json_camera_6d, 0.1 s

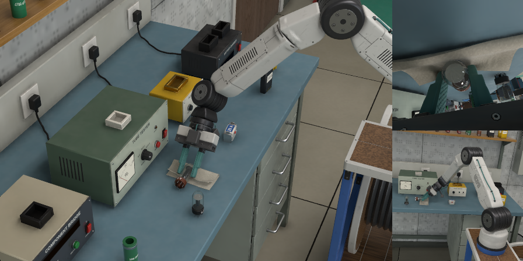R -25 115 1840, -28 95 -11, 92 24 -31, 30. Camera 1199, 1 -81 -59
{"arm": {"position": [-0.025, 0.115, 1.840], "rotation": [0.274, 0.188, 0.943, 0.919, 0.237, -0.315], "gripper": 0.030}}

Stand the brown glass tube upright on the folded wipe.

{"arm": {"position": [-0.025, 0.111, 1.837], "rotation": [0.265, 0.176, 0.948, 0.922, 0.240, -0.303], "gripper": 0.025}}
